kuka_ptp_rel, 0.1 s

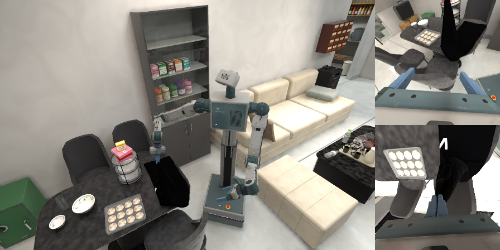R joints 2 69 116 62 -79 163, 512 -490 1137, 40 2 -92, -62 75 -25, 3. L joints 35 -4 78 54 -102 -90, 665 27 1099, 0 -83 -56, -94 19 -29, 110. Torso joints 915. Camera 1448 114 2162, -79 -28 -55, -28 96 -8

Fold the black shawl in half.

R: PTP_REL {A1 -1.89, A2 0.99, A3 -0.75, A4 0.65, A5 0.64, A6 -0.31}
R: GRIP(0.4)
